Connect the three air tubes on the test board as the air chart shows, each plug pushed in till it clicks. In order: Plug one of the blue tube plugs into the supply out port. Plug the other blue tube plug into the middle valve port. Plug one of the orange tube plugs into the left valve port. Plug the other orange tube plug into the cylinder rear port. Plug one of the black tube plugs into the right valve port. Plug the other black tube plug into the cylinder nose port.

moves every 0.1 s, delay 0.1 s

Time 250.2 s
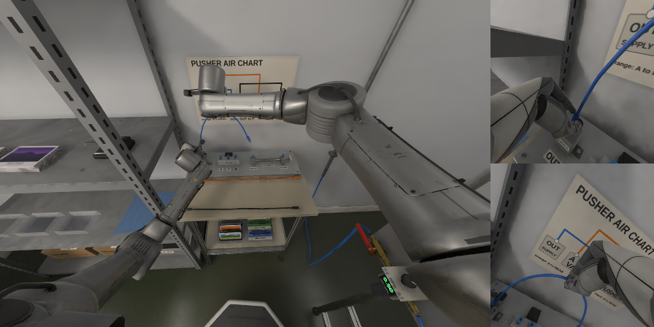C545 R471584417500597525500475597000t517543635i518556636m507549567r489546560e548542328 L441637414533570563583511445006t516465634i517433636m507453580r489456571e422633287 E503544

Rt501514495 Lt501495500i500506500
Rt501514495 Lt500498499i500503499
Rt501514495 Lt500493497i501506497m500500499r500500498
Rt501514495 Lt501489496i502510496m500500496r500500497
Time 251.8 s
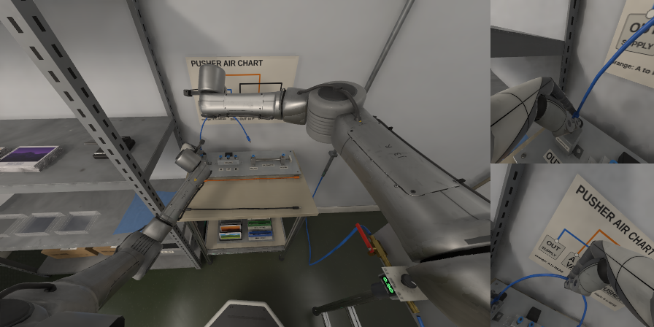C545 R471584417500597525500475597000t517543635i518556636m507549567r489546560e548542328 L441637414533570563583511445000t517461634i517437635m507452569r489455561e422633287 E503544

R499499498t501514495 L498499498501500494500t501489497
R499500497t501514495 L498500498501500493500t501489496
Rt501514495 L499501498501500493500t501489496
R500501498t501514495 L499500498501499495500t501489496
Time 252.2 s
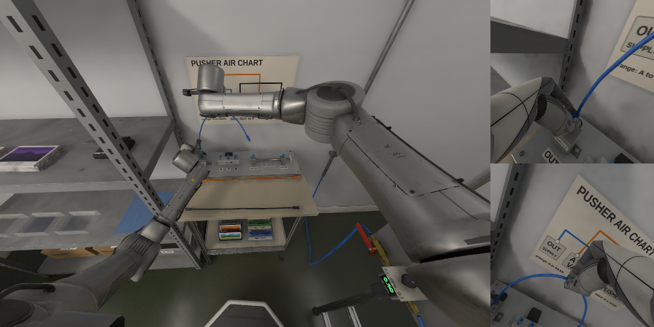C545 R470584417500597525500475597000t517543635i518556636m507549567r489546560e547542328 L440637414538567564583505445001t517461634i517437635m507451568r489453560e421633286 E503544

R500501498t501514495 L499500498501499497500t501489497
R501502498t501514495 L500501499501500498500t501489497
R502503498t501514495 L500501499t501489497
R502503498t501514495 L500502499t501489497
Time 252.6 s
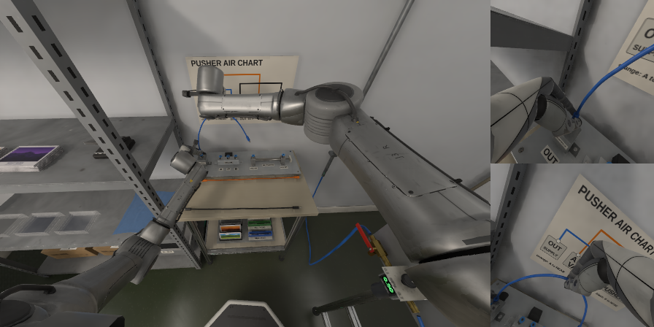C545 R470585417500597525500475597000t517543635i518556636m507549567r489546560e547542328 L439638414542563565584501445001t517461634i517437635m507451568r489453560e421634284 E503544

R501503499t501514495 L501503499t501489497
R501503499t501514495 L501504499t501489497
R501503499t501514495 Lt501489497
R501499499t501514495 L501499499500500500500t500489497
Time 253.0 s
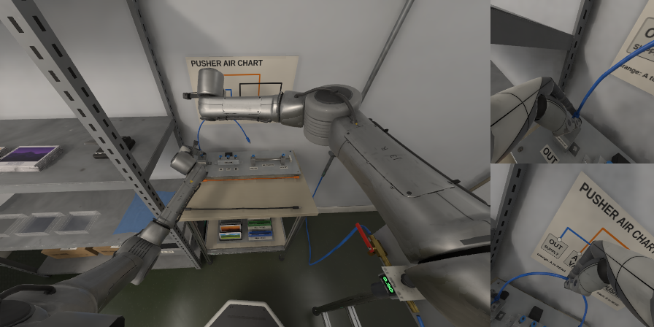C545 R470586417500597525500475597000t517543635i518556636m507549567r489546560e547544329 L439639414542563565584501445001t517461634i517437635m507451568r489453560e421634284 E503544

Rt501514495 Lt501489496
Rt501514495 Lt501489496
Rt501514495 Lt501489496
Rt501514495 Lt501489497
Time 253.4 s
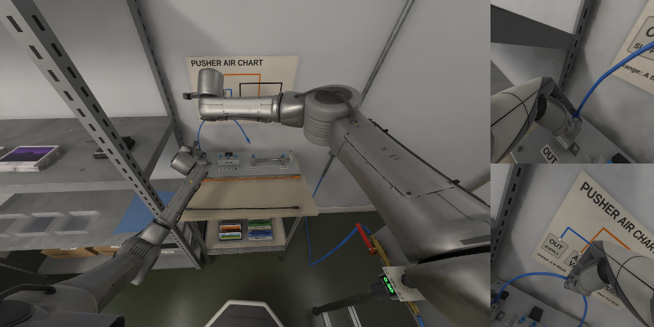C545 R470587417500597525500475597000t517543635i518556636m507549567r489546560e547544328 L439639413542563565584501445001t517461634i517437635m507451568r489453560e422634284 E503544

Rt501514495 Lt501489497
Rt501514495 L500498499t501488496i502511496
Rt501514495 Lt502479492i504520492m500500501r500501501
Rt501514495 Lt503469486i505530485
